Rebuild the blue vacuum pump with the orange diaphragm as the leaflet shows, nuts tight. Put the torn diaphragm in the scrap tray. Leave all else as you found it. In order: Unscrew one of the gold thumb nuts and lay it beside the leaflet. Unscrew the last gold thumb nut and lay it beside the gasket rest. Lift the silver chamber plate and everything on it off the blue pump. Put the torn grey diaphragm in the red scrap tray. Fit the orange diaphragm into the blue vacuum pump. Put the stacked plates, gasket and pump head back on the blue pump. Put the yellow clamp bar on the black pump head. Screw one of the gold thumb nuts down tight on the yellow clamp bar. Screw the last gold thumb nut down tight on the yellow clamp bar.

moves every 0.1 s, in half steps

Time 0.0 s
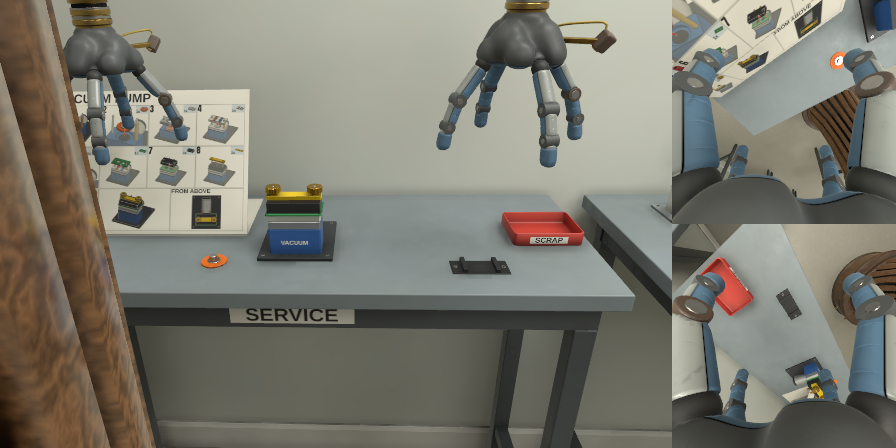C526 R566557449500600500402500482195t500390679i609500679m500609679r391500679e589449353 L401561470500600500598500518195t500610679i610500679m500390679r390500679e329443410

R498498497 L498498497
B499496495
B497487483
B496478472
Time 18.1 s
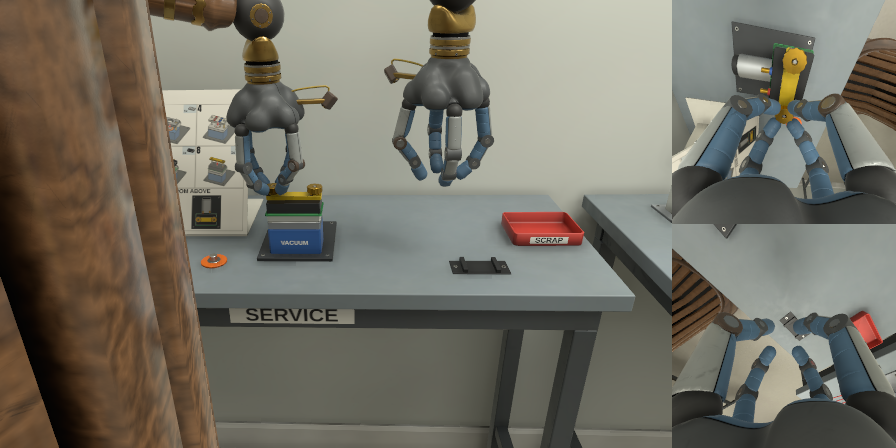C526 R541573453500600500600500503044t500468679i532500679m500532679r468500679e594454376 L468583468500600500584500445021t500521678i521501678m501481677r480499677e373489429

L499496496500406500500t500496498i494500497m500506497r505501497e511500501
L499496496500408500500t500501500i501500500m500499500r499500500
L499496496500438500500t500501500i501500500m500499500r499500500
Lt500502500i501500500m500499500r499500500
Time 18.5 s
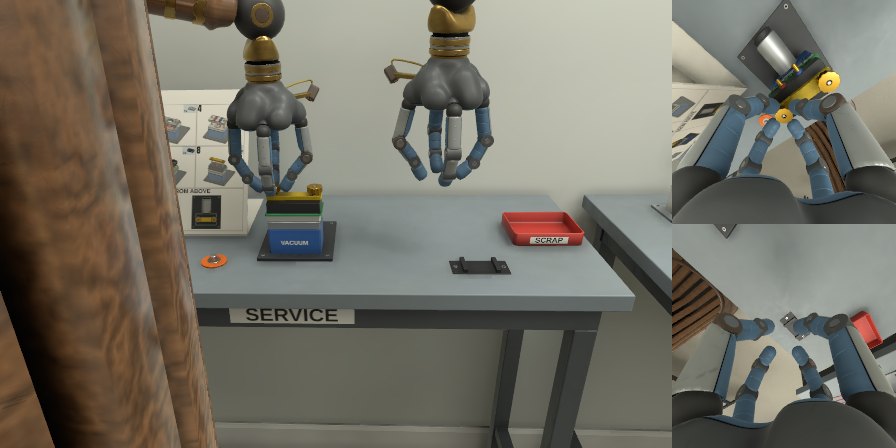C526 R541573453500600500600500503044t500468679i532500679m500532679r468500679e594454377 L468583467500600500600500504026t500523678i523501679m501478678r478499678e373489429

L497498497502528499500t500502499i501500499m500498499r498500499e503500500
L497496497502572499500t500503499i503500499m500497499r496500499
L499496498500592500500t500502500i503500499m500497499r497500500e504502499
L499496498500594500500
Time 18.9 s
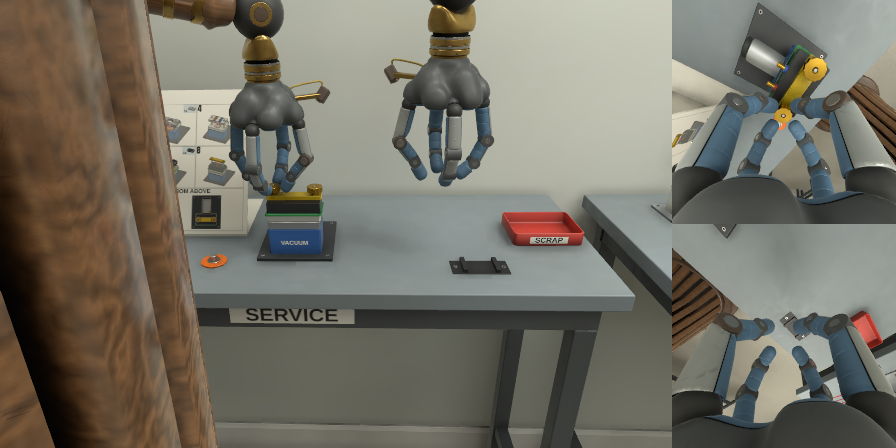C526 R541573453500600500600500503044t500468679i532500679m500532679r468500679e594454376 L468583467500600500596500471030t500526677i525500678m501476677r476499677e373489429

L499496498500594500500t500501501i503500501m499497501r498500501e511502501
L497498497500594500500t500502501m499497501r497501501
L497496497500594500500m499497501r497501501e508502501
L497498497500594500500m500498501
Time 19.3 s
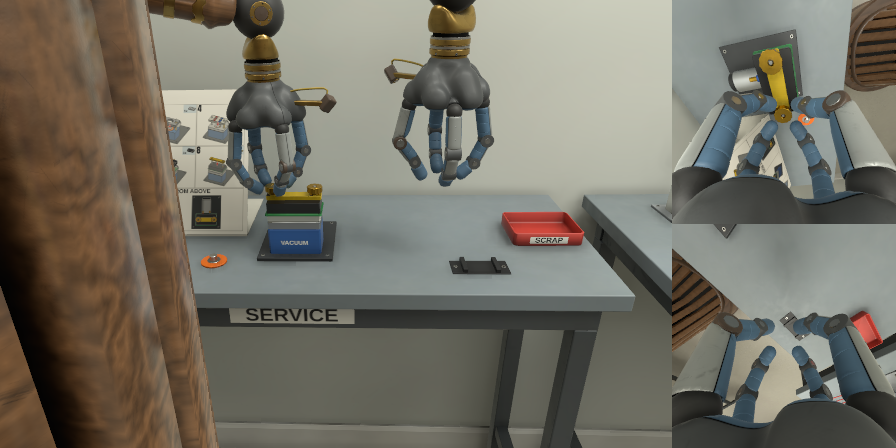C526 R541573453500600500600500503044t500468679i532500679m500532679r468500679e594454377 L468582467500600500545500410036t500528679i528500678m500473678r473500678e373489429

L499496498500594500500t500501500r498500501e504502499
L497498497500594500500m500499501
L499496498500596500500e504504499
L499498498500594500500
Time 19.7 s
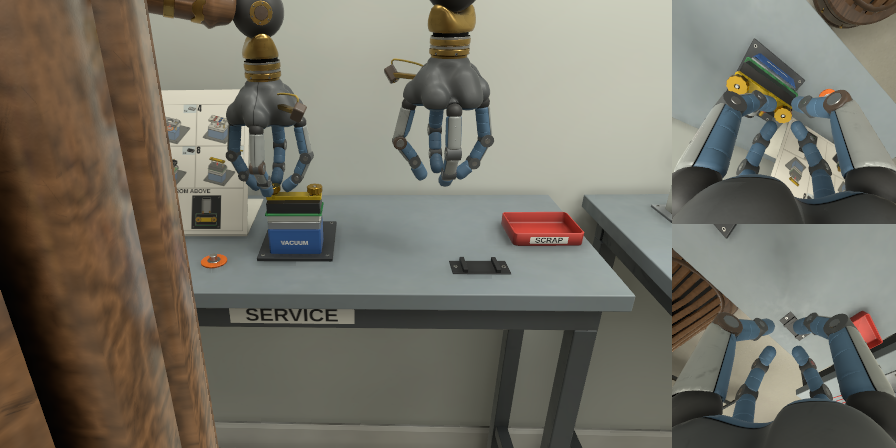C526 R541573453500600500600500503044t500468679i532500679m500532679r468500679e594454376 L468582467500600500474500404038t500529679i528500678m500471679r471500679e373489429

L499498498500594500500e507502499
L499498496502594499500
L499498496502594499500e506502500
L497500497501594502500
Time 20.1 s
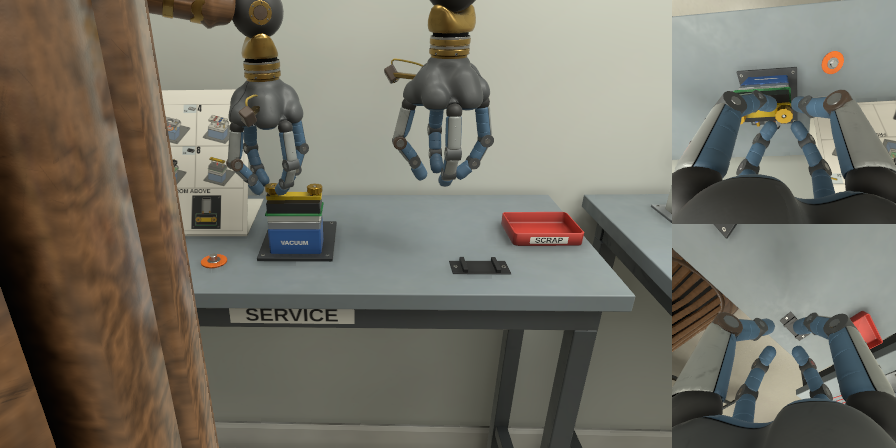C526 R541573453500600500600500503044t500468679i532500679m500532679r468500679e594454377 L468582467501600500422501438039t500529679i528500678m500471679r471500679e372489429

L499496498501594502500e507502499
L499498498500594500500
L497498497500594500500e508502501
L497498497500594500500
